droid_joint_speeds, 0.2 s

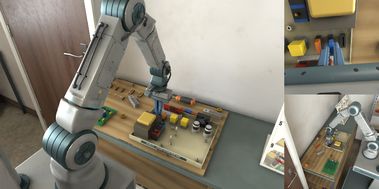R joints 4 35 4 113 -4 33 -1, 526 -4 59, 0 0 -100, -7 100 0, 8. Torso joints 556. Base. Camera -158 -390 702, 67 47 -57, 56 -83 -2

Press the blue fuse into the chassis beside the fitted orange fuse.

[0.00, 0.02, -0.01, -0.01, 0.01, -0.01, 0.02, 1.00, 0.000, 0.000, 0.000, 0.00]
